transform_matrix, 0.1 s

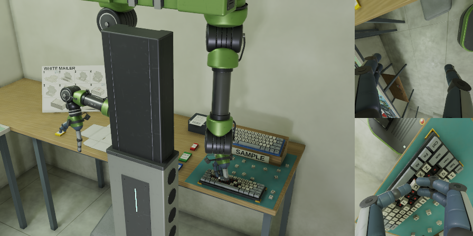R 261 -172 844, 4 5 -100, 70 71 6, 9, tips 0 -13 129, 12 12 131, -12 13 130. L 46 524 976, -4 36 -93, -27 -90 -33, 126, tips 0 75 145, 12 -74 147, -12 -74 147. Base. Camera -1126 -686 1933, 78 42 -47, 47 -88 0
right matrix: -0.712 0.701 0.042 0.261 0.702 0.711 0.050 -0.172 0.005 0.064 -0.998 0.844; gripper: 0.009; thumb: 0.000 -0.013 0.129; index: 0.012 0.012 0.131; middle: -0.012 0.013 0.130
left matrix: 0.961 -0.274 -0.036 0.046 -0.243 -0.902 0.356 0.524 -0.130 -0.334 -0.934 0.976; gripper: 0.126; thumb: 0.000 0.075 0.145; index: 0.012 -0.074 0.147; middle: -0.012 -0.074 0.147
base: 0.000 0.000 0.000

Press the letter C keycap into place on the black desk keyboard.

right matrix: -0.706 0.707 0.042 0.261 0.708 0.704 0.049 -0.173 0.005 0.064 -0.998 0.838; gripper: 0.000; thumb: 0.000 -0.011 0.128; index: 0.012 0.010 0.130; middle: -0.012 0.010 0.129
left matrix: 0.961 -0.274 -0.037 0.046 -0.243 -0.902 0.356 0.524 -0.131 -0.333 -0.934 0.976
